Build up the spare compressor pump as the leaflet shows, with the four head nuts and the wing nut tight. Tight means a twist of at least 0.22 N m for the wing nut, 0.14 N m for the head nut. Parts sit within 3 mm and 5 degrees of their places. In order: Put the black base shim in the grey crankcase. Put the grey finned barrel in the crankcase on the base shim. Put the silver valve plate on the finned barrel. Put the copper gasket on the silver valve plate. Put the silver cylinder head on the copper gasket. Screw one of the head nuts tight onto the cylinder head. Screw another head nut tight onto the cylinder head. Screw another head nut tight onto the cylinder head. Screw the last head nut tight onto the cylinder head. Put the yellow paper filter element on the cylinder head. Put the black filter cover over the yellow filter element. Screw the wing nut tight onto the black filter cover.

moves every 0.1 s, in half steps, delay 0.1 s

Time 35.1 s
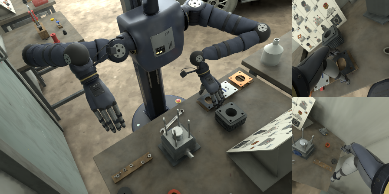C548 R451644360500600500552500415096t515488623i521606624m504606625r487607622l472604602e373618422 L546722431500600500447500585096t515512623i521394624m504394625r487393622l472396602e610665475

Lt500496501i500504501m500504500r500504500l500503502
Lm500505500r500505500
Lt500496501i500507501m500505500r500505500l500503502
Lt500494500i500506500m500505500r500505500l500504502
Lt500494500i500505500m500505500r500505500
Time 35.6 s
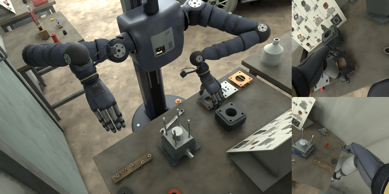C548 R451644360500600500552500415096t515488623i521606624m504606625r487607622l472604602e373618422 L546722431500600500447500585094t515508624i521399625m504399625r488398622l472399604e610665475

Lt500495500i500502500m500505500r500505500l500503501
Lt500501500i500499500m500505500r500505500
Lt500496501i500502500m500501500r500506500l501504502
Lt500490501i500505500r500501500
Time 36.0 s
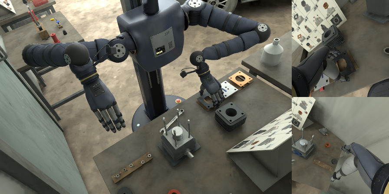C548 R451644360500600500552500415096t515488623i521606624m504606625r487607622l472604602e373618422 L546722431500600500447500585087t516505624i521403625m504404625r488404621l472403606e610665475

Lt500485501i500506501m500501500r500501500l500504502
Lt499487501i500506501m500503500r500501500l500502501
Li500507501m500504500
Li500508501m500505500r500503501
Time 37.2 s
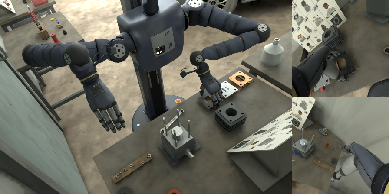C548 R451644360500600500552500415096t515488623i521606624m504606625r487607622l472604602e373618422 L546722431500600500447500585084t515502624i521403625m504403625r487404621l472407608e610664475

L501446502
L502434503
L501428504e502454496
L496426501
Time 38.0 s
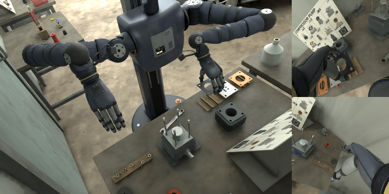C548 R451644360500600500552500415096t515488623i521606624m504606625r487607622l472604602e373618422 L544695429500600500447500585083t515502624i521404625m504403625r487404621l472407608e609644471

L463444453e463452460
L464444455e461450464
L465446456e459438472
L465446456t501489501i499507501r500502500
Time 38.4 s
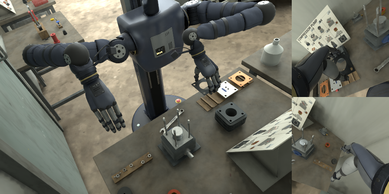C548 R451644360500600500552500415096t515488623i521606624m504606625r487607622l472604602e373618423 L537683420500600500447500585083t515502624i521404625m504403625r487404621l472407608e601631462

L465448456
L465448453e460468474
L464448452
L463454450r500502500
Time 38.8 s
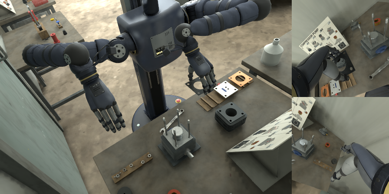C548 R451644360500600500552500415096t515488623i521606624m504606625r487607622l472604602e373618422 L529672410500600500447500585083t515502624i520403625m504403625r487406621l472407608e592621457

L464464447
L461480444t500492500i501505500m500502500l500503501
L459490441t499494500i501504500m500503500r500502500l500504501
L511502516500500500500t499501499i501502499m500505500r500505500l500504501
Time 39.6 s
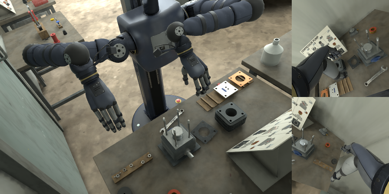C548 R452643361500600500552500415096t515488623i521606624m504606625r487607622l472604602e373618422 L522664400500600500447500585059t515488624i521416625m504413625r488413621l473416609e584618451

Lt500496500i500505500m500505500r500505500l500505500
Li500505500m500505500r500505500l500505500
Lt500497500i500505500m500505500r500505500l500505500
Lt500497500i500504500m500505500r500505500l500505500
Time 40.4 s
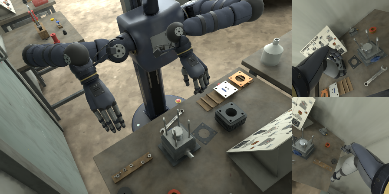C548 R451644360500600500552500415096t515488623i521606624m504606625r487607622l472604602e373618422 L522664400500600500447500585038t515480624i521428625m504426625r488426621l472429609e584618451

Lt500496500i500503500m500505500r500505500l500505500
Lt500496500i500503500m500505500r500505500l500505500
Lt500496500i500503500m500505500r500505500l500505500
Lt500495500i500503500m500505500r500505500l500505500
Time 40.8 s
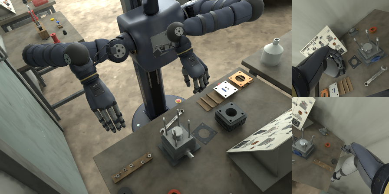C548 R451644360500600500552500415096t515488623i521606624m504606625r487607622l472604602e373618422 L522664400500600500447500585028t515475624i521432625m504433625r488433621l472435609e584618451

Lt500495500i500503500m500505500r500505500l500505500
Lt500495500i500503500m500505500r500505500l500505500
Lt500495500i500503500m500505500r500505500l500505500
Lt500495500i500504500m500505500r500505500l500505500
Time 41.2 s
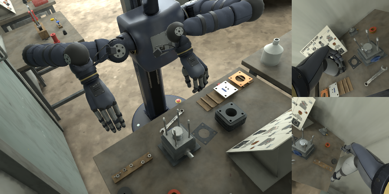C548 R451644360500600500552500415096t515488623i521606624m504606625r487607622l472604602e373618422 L522664400500600500447500585017t515469624i521436625m504439625r488439622l472442609e584618451

Lt500495500i500504500m500505500r500505500
Lt499495500i500504500m500505500r500505500
Lt499495500i500504500m500505500r500505500
Lt500495500i500504500m500504500
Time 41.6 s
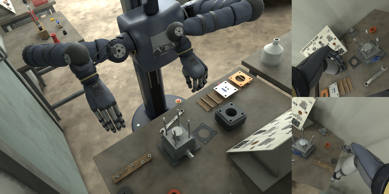C548 R451644360500600500552500415096t515488623i521606624m504606625r487607622l472604602e373618422 L522664400500600500447500585005t515463625i521441625m504445625r488445622l472447609e584618451

Lt500499500i500499501m500503499r500502500
Lt499512503i499485504m501508491r501505496l501502499
Lt500531503i498472503m502513473r503515481l506510492
Lt501536501i496459498m501508459r503516460l510518473
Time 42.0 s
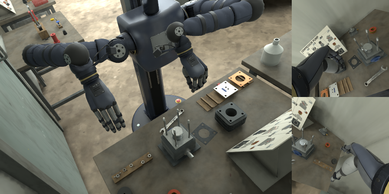C548 R451644360500600500552500415096t515488623i521606624m504606625r487607622l472604602e373618422 L522664400500600500447500585003t515463626i521438627m505452622r488450621l472447609e584618451

Lt501536496i495469495m501499463r501505454l506512459
Lt500525495i496480495r500496471l501502463
Lm500497493r499496489l499497482
Lm500499497l500499495
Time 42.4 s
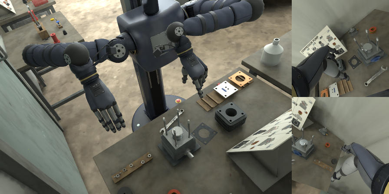C548 R451644360500600500552500415096t515488623i521606624m504606625r487607622l472604602e373618422 L522664400500600500447500585063t515506625i516398625m506458577r491462571l480463567e584618451

Lr500500498l500500498
Lt500501500
Lr500499499
Lt500491502i500510502r500498498l500499499
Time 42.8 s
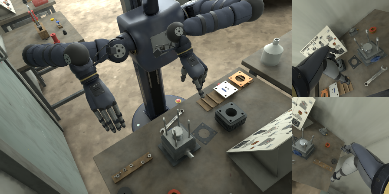C548 R451644360500600500552500415096t515488623i521606624m504606625r487607622l472604602e373618422 L522664400500600500447500585072t515512623i515394624m506457574r491461568l479462561e584618451

L502508499500498500500t500488501i500517499
L502520496500496500500t500487501i500516497
L504534492500494500500t500491497i500513488
L508544490500492500500t500490492i501512485e499516491
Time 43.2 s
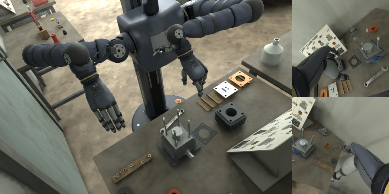C548 R451644360500600500552500415096t515488623i521606624m504606625r487607622l472604602e373618422 L522667400500600500445500584049t515499625i515413622m506457574r491460566l479461560e584619450

L510554486500490500500t501488483i501510488
L510562483500488500500t501490485i502509494
L510568483500488500500t501489490i501508498
L510570483497488499500t501490497
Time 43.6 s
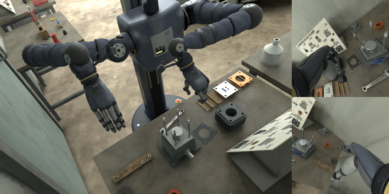C548 R451644360500600500552500415096t515488623i521606624m504606625r487607622l472604602e373618422 L524680396500600501439499579027t516484608i517427608m506457574r491460566l479461560e583625448

L511568485497488499500t500498499l500500499
L511566488500490500500t500501500e496530491
L506566491t500499500
L503568493t500497500
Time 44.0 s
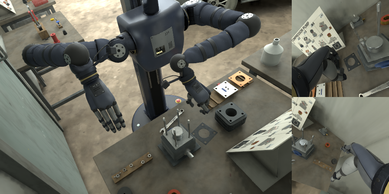C548 R451644360500600500552500415096t515488623i521606624m504606625r487607622l472604602e373618422 L526695393500600500433500574020t517480607i517431607m506457574r491460566l479461559e582633445

L499572496t500500499
L501572497t500498499i500503499m500500499r500500499
L502564499t500498500i500500501m500499500r499500500e494530495
L503550498t500498500i500501500
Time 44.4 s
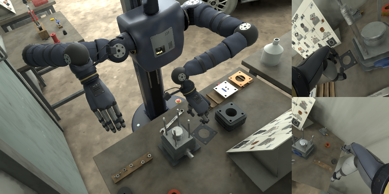C548 R451644360500600500552500415096t515488623i521606624m504606625r487607622l472604602e373618422 L527710392500600501433500574017t517477606i517433607m506457573r490460565l479461559e581642443

L502534496i500499501m500500501r500500501
L501522497i500499500
L500512500
hold
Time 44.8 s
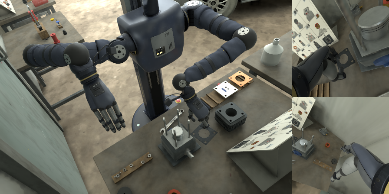C548 R451644360500600500552500415096t515488623i521606624m504606625r487607622l472604602e373618423 L527717391500600500433500574016t517475606i517431608m506457574r490460566l479461559e580646443

hold
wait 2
L502502499500498500500
L502504499
L500510500
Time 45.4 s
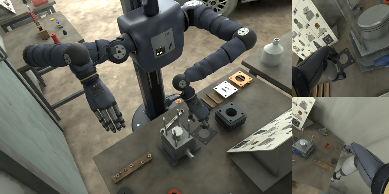C548 R451644360500600500552500415096t515488623i521606624m504606625r487607622l472604602e373618423 L527718391500600500432500574016t517475606i517431608m506457574r490460566l479461559e580646443

L498514501
L500518500
L500520500
L503522501
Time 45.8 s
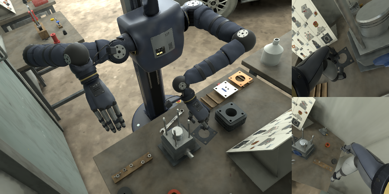C548 R451644360500600500552500415096t515488623i521606624m504606625r487607622l472604602e373618423 L527721391500600500432500574016t517475606i517431608m506457574r490460566l479461559e580648442

L503522501
L503520501
L502518499
L502514499498500501500
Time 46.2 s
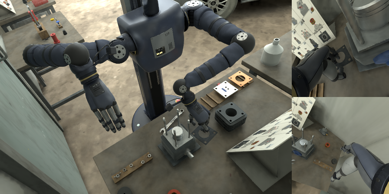C548 R451644360500600500552500415096t515488623i521606624m504606625r487607622l472604602e373618423 L527725391500600500432500574016t517475606i517431608m506457574r490460566l479461559e580651442

L500508500
hold
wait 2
L502502499
hold
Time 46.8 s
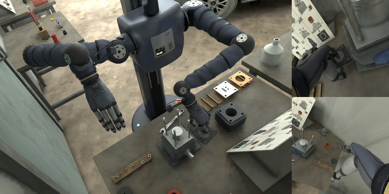C548 R451644360500600500552500415096t515488623i521606624m504606625r487607622l472604602e373618423 L527727391500600500432500574016t517475606i517431608m506457574r490460566l479461559e580653442

L501502502
L501502502
L500504500
hold
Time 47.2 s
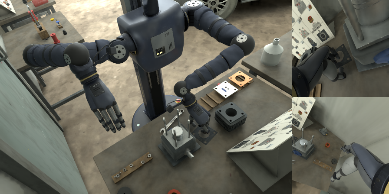C548 R451644360500600500552500415096t515488623i521606624m504606625r487607622l472604602e373618423 L528728391500600500432500574016t517475606i517431608m506457574r490460566l479461559e580653442

L500502500
L500502500
hold
L500502500
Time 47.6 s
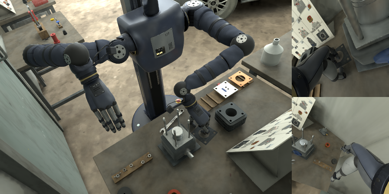C548 R451644360500600500552500415096t515488623i521606624m504606625r487607622l472604602e373618423 L528728391500600500432500573016t517475606i517431608m506457574r490460566l479461559e580654442

hold
hold
L499502503
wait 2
L500502500
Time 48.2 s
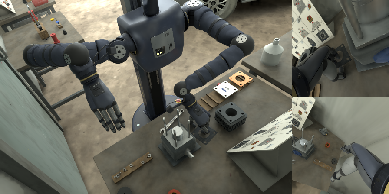C548 R451644360500600500552500415096t515488623i521606624m504606625r487607622l472604602e373618423 L527729391500600499432500573016t517475606i517431607m506457574r490460566l479461559e580654442

hold
hold
Li499500501
hold
hold
Li499499501
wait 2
Lt501496501i501504501
hold
Lt501496500i501505500
Lt500497500i500505500
Li500505500
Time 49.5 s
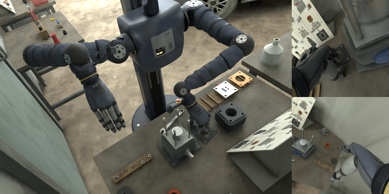C548 R451644360500600500552500415096t515488623i521606624m504606625r487607622l472604602e373618423 L528729391500600500432500573010t518471606i518436607m506457574r490460566l479461559e580654442

Lt500498500i500504500
Lt500497500i500504501
Lt500497500i500504501
Lt500499499i500501499r500500499
Lt501497498i501503498m500500497r500500497l500500498
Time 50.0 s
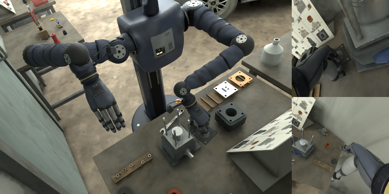C548 R451644360500600500552500415096t515488623i521606624m504606625r487607622l472604602e373618423 L527728391500600499432500573006t517470607i518440608m506457574r490460566l479461559e580654442

hold
L500500500t500496498i501505498m500500497r500500497l501500497
Lm500500497r500500497
L500502500m500500497r500500497l501499498
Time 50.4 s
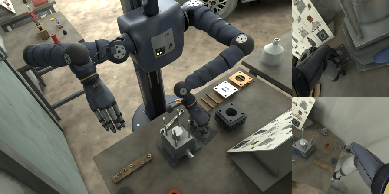C548 R451644360500600500552500415096t515488623i521606624m504606625r487607622l472604602e373618423 L527729391500600500432500574006t518469607i518439608m506457571r490460563l479461556e580654442

Lm500500497r500500497l500500498
hold
Lm500500497r500499498l500499498
hold
hold
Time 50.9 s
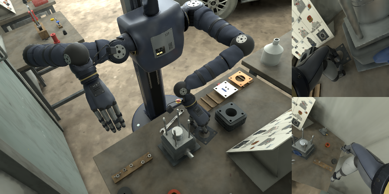C548 R451644360500600500552500415096t515488623i521606624m504606625r487607622l472604602e373618423 L527729391500600500432500574006t518469607i518439608m506457566r491459559l479460553e580654442

Lm500499499r499499499l500499499
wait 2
L500494500
L499486498
L499480498
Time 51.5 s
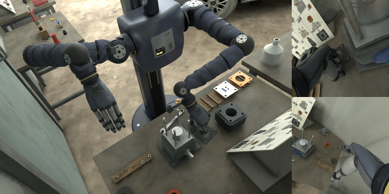C548 R451644360500600500552500415096t515488623i521606624m504606625r487607622l472604602e373618423 L527728391500600500432500574006t518469607i518439608m506456565r490458558l478459552e580654442

L500480500
L501480502
L499482503
L499488503
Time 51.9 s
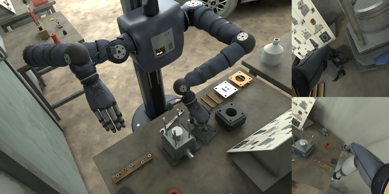C548 R451644360500600500552500415096t515488623i521606624m504606625r487607622l472604602e373618423 L527724391500600500432500573006t518468606i518439608m506456565r490458558l478459552e580652443

L500496500
hold
hold
hold
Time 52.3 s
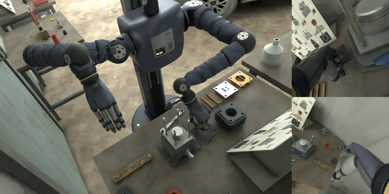C548 R451644360500600500552500415096t515488623i521606624m504606625r487607622l472604602e373618423 L527723391500600500432500573006t518468606i518439608m506456565r490458558l478459552e581651443

hold
hold
L500492500
L500486500
L503476501
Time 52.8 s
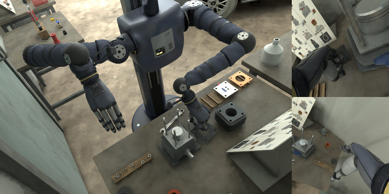C548 R451644360500600500552500415096t515488623i521606624m504606625r487607622l472604602e373618423 L527722391500600500432500574006t518468606i518439608m506456565r490458558l478459552e581651443

L504468502
L504460502e505470504
L503454501
L501448502
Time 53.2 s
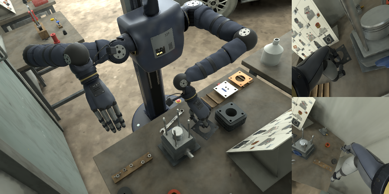C548 R451644360500600500552500415096t515488623i521606624m504606625r487607622l472604602e373619423 L528716392500600500432500574006t518468606i518439608m506456565r490458558l478459552e582647443

L499450503
L498452501
L498450501
L498450501
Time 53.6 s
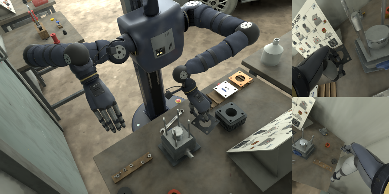C548 R451644360500600500552500415096t515488623i521606624m504606625r487607622l472604602e374619423 L528705392500600500432500573006t518468606i518439608m506456565r490458558l478459552e583641444

L499448503t500498499i501506497r500499499e501466504
L501450502
L503450501
L501452502
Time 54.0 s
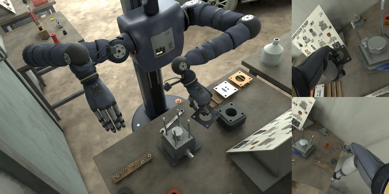C548 R451643360500600500552500415096t515488623i521606624m504606625r487607622l472604602e373618422 L528694392500600499432500574006t518469607i518439608m506456565r490458557l478459552e583634445

L498450501
L496450501
L497448499
L497450499e493470507
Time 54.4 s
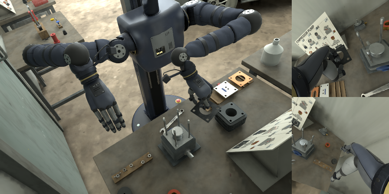C548 R451644360500600500552500415096t515488623i521606624m504606625r487607622l472604602e373618422 L527683392500600500432500573006t518469607i518439608m506456565r490458557l478459552e583629447

L497452499t500497499i500503500
L494454499t500497499e488460508
R500500500 L503514501t500496501i500503502m500501510r500502509l500502508e502506499
Li500503501
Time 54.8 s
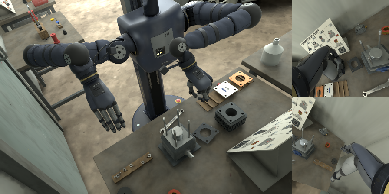C548 R451644360500600500552500415096t515488623i521606624m504606625r487607622l472604602e373618423 L527672392500600500432500574000t518465605i519445606m506456565r490458557l478459552e581622448

L503518501t499497501i500503501m500500507
Lt499496500
Lt500496500
L500502500t500505500i499492500
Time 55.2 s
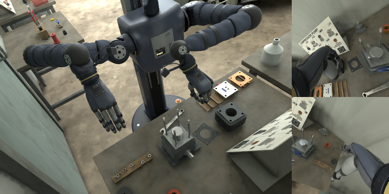C548 R451644360500600500552500415096t515488623i521606624m504606625r487607622l472604602e373619423 L527677392500600500432500573000t517461607i519448608m506457574r490460566l478461560e582625448

L502512499t500514500i498484499
L502522499498500501500t500515501i498485499
L502534499
L503546498498500504500t500503500
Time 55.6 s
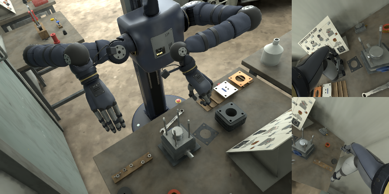C548 R451644360500600500552500415096t515488623i521606624m504606625r487607622l472604602e373619423 L527679392500600499432500574012t517472607i517434608m506457574r490460566l478461560e583627447

L504558495498500504500
L504566495497500502500t500500499
L503568498497500502500
L503566501495500503500e506534498
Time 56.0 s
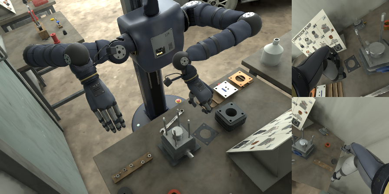C548 R451644360500600500552500415096t515488623i521606624m504606625r487607622l472604602e373619423 L528691391498600498432500573016t517475607i517431607m506457574r490460566l478461560e584634446

L503564501496500505500
L503564498498500504500
L502564499497500502500
L500562500495500503500e502532499
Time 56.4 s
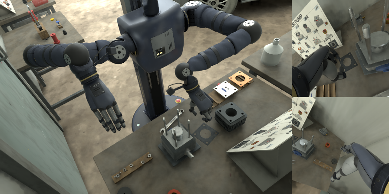C548 R451644360500600500552500415096t515488623i521606624m504606625r487607622l472604602e373619423 L528706391495600496432500574016t517475606i517431607m506457574r490460566l478461560e585642446

L500556500
L502548499498500501500
L502536499498500501500
L500522500
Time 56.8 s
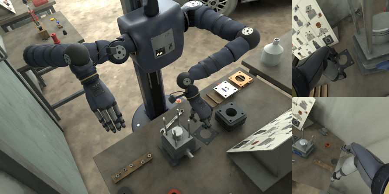C548 R451644360500600500552500415096t515488623i521606624m504606625r487607622l472604602e374619423 L528718390493600493432500574016t517475606i517431607m506457574r490460566l478461560e585649446

L501510502
hold
hold
hold
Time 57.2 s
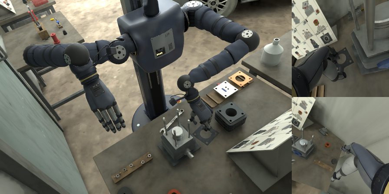C548 R451644360500600500552500415096t515488623i521606624m504606625r487607622l472604602e374619423 L528721390493599493432500574016t517475606i517431607m506457574r490460566l478461560e585651446

hold
L500502500
L501506502
L499510503
L497514502
L497518502
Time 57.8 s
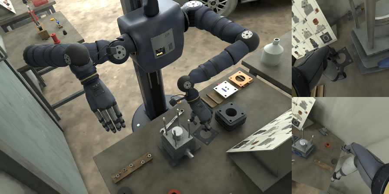C548 R451644360500600500552500415096t515488623i521606624m504606625r487607622l472604602e374619423 L528723391493599493432500574016t517475606i517431607m506457574r490460566l478461560e585652446

L498520501
L500518500
L500516500
L500512500
